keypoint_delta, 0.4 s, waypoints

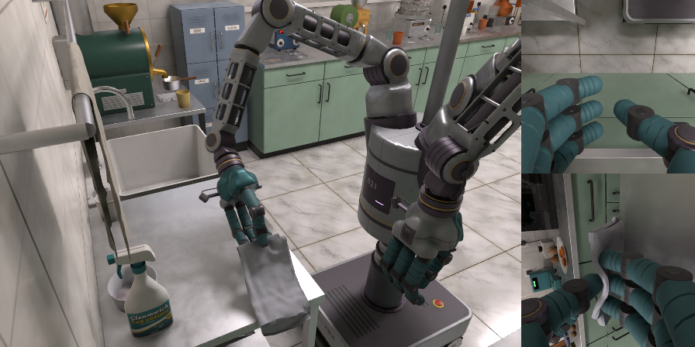R -6 712 805, 36 51 -78, -21 86 46, 0, tips 0 -21 231, 37 0 233, 0 7 235, -37 0 233. L 381 714 652, 0 100 0, 91 0 42, 15, tips 0 23 232, 37 -20 234, 0 -20 235, -37 -19 234. Camera 1695, 0 52 86, 100 0 0

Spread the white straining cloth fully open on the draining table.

R479513543494530517494520516t500506498i500500500m500493497r500500500 L500500500496500498505500502t500499501i500500500m500500500r500500500
